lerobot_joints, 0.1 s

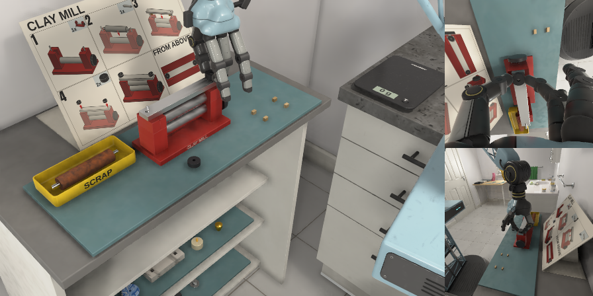R joints -24 36 -42 107 32 49 166, 684 -87 149, 0 0 -100, -94 35 0, 22, tips 0 -24 176, 30 95 176, 0 21 178, -30 99 175. Torso joints 529. Camera 101 723 736, 44 -64 -63, -82 -57 1
{"j1.pos": -23.6, "j2.pos": 36.3, "j3.pos": -41.9, "j4.pos": 107.3, "j5.pos": 32.0, "j6.pos": 48.8, "j7.pos": 165.5, "grip.pos": 14, "thumb_x.pos": 0.0, "thumb_y.pos": -24.4, "thumb_z.pos": 175.6, "index_x.pos": 30.3, "index_y.pos": 95.1, "index_z.pos": 175.8, "middle_x.pos": 0.0, "middle_y.pos": 20.8, "middle_z.pos": 178.0, "ring_x.pos": -30.3, "ring_y.pos": 99.1, "ring_z.pos": 175.1, "t1.pos": 529.5}

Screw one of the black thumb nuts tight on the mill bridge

{"j1.pos": -25.2, "j2.pos": 37.2, "j3.pos": -44.2, "j4.pos": 107.1, "j5.pos": 33.8, "j6.pos": 49.6, "j7.pos": 168.1, "grip.pos": 15, "thumb_x.pos": 0.0, "thumb_y.pos": -25.2, "thumb_z.pos": 175.4, "index_x.pos": 30.3, "index_y.pos": 94.9, "index_z.pos": 176.0, "middle_x.pos": 0.0, "middle_y.pos": 21.5, "middle_z.pos": 177.8, "ring_x.pos": -30.3, "ring_y.pos": 98.9, "ring_z.pos": 175.2, "t1.pos": 529.3}
